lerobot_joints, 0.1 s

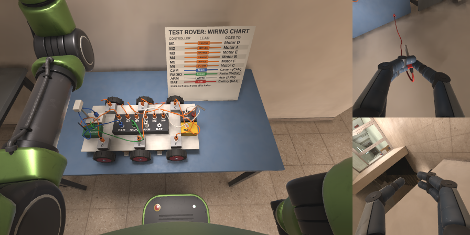R joints 89 15 118 -12 -34 -145, 107 -863 1208, 20 -87 -44, 39 49 -78, 26, tips 0 -22 146, 12 21 147, -12 21 147. L joints 6 79 105 130 102 23, 620 398 1591, 61 38 -70, 16 80 57, 0, tips 0 10 145, 12 1 143, -12 -13 146. Torso joints 658. Base. Head -1 60. Camera 99 -5 1647, 50 -1 -87, -3 -100 0
{"right_j1.pos": 88.9, "right_j2.pos": 15.1, "right_j3.pos": 117.8, "right_j4.pos": -11.8, "right_j5.pos": -34.0, "right_j6.pos": -144.8, "right_grip.pos": 21, "right_thumb_x.pos": 0.0, "right_thumb_y.pos": -22.4, "right_thumb_z.pos": 145.8, "right_index_x.pos": 11.5, "right_index_y.pos": 20.6, "right_index_z.pos": 146.6, "right_middle_x.pos": -11.5, "right_middle_y.pos": 21.1, "right_middle_z.pos": 146.6, "left_j1.pos": 5.7, "left_j2.pos": 78.6, "left_j3.pos": 104.9, "left_j4.pos": 130.5, "left_j5.pos": 101.9, "left_j6.pos": 23.1, "left_grip.pos": 0, "left_thumb_x.pos": 0.0, "left_thumb_y.pos": 9.8, "left_thumb_z.pos": 144.9, "left_index_x.pos": 11.5, "left_index_y.pos": 1.2, "left_index_z.pos": 143.3, "left_middle_x.pos": -11.5, "left_middle_y.pos": -13.3, "left_middle_z.pos": 146.0, "t1.pos": 658.2, "forward.pos": 0.0, "left.pos": 0.0, "turn_left.pos": 0.0, "pan.pos": -1.5, "tilt.pos": 60.0}

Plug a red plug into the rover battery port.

{"right_j1.pos": 88.9, "right_j2.pos": 15.1, "right_j3.pos": 117.8, "right_j4.pos": -11.8, "right_j5.pos": -34.0, "right_j6.pos": -144.8, "right_grip.pos": 21, "right_thumb_x.pos": 0.0, "right_thumb_y.pos": -22.4, "right_thumb_z.pos": 145.9, "right_index_x.pos": 11.5, "right_index_y.pos": 20.7, "right_index_z.pos": 146.5, "right_middle_x.pos": -11.5, "right_middle_y.pos": 21.4, "right_middle_z.pos": 146.6, "left_j1.pos": 5.7, "left_j2.pos": 78.6, "left_j3.pos": 104.9, "left_j4.pos": 130.5, "left_j5.pos": 101.9, "left_j6.pos": 23.1, "left_grip.pos": 0, "left_thumb_x.pos": 0.0, "left_thumb_y.pos": 1.6, "left_thumb_z.pos": 141.7, "left_index_x.pos": 11.5, "left_index_y.pos": 2.6, "left_index_z.pos": 142.5, "left_middle_x.pos": -11.5, "left_middle_y.pos": 1.2, "left_middle_z.pos": 139.5, "t1.pos": 658.2, "forward.pos": 0.0, "left.pos": 0.0, "turn_left.pos": 0.0, "pan.pos": -1.5, "tilt.pos": 60.0}
